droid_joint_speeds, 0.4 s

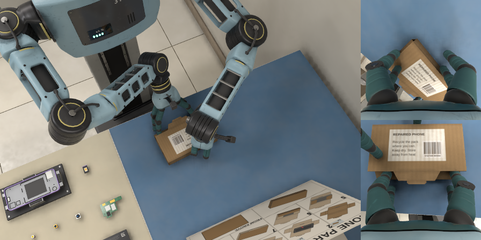R joints 80 1 -113 113 -136 89 32, 347 55 825, 51 -1 -86, -2 -100 0, 112, tips 18 -64 131, 19 64 132, -19 66 131, -19 -66 131. L joints 63 23 -76 85 -111 104 16, 451 106 836, -17 16 -97, 70 -67 -23, 83, tips 19 51 131, 19 -48 132, -19 -51 131, -19 51 132. Torso joints 682. Base. Camera 777 -121 1868, -37 17 -91, 48 87 -3

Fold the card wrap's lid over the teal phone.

[-0.06, 0.12, 0.23, -0.02, 0.45, -0.12, -0.27, 0.00, 0.001, -0.004, -0.001, 0.000, 0.000, 0.000, 0.000, 0.000, 0.000, 0.000, 0.000, 0.000, 0.02, 0.00, -0.02, 0.00, 0.02, -0.01, 0.01, 0.17, 0.000, 0.000, 0.000, 0.000, 0.000, 0.000, 0.000, -0.006, -0.001, 0.000, -0.001, 0.001, -0.001, 0.000, 0.000, 0.000]
